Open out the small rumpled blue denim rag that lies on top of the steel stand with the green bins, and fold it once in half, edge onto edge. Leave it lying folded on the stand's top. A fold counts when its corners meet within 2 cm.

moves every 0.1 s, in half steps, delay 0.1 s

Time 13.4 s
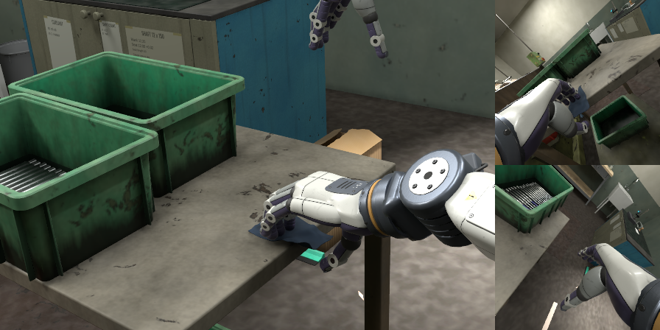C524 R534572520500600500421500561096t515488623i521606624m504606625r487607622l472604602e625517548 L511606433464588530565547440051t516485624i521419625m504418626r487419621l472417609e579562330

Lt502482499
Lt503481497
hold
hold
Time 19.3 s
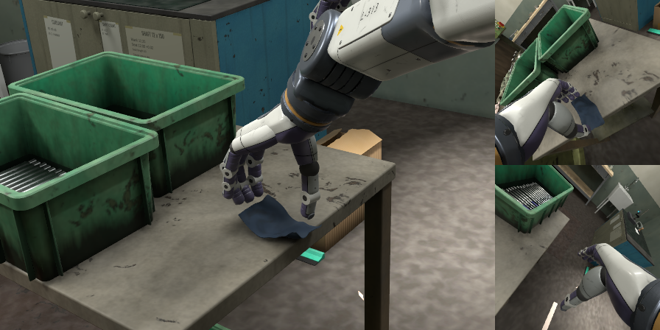C524 R534572520500600500421500561096t515488623i521606624m504606625r487607622l472604602e625517548 L504594439500600500576500435072t515496625i521410625m504409625r487408622l472407608e550511353

L503524497492500491500i500498500
L502528499
L500528500
L502522499503500503500
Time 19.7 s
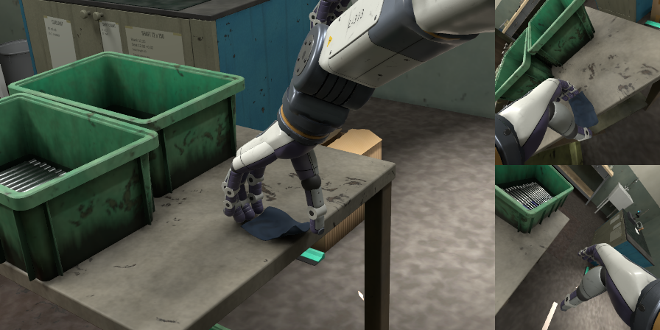C524 R534572520500600500421500561096t515488623i521606624m504606625r487607622l472604602e625517548 L505600439505600495576493436080t515501624i521406625m504406625r487405622l472405607e548509357

L503508497509500511500
L505498496513500515500
L490494506510500512500
L478496517503500503500
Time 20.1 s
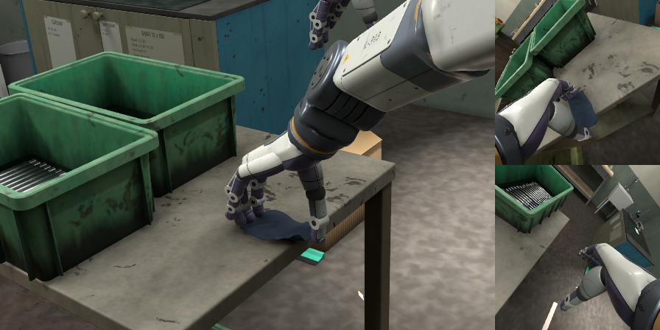C524 R534572520500600500421500561096t515488623i521606624m504606625r487607622l472604602e625517548 L505601439498600502577503436080t515501624i521406625m504405625r487405622l472405607e549514353

L477502520490500488500
L485504516482500479500
L492500509486500483500
hold
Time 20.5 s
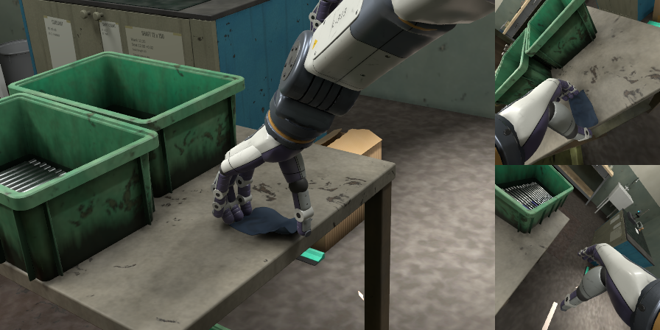C524 R534572520500600500421500561096t515488623i521606624m504606625r487607622l472604602e625517548 L501601442506600495576492436080t515501624i521406625m504406625r487405622l472405607e545507363

hold
hold
L506508492505500506500t500502500i500498500m500498501r500498500l500498499
L512512487512500514500
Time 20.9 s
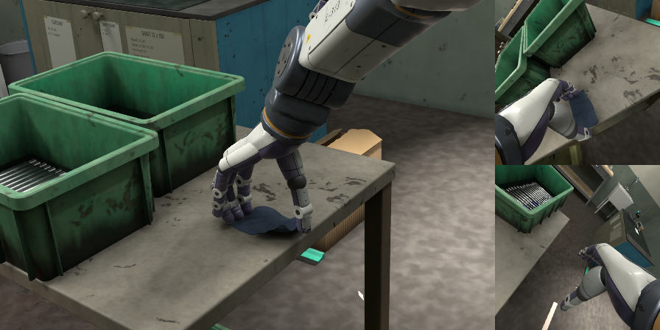C524 R534572520500600500421500561096t515488623i521606624m504606625r487607622l472604602e625517548 L501601442507600494576491436080t515501624i521406625m504406625r487405622l472404607e544505366

L518516481517500520500m499498501
L521518482518498521500m499499500
L514514488513498512500
L506508495m500502500
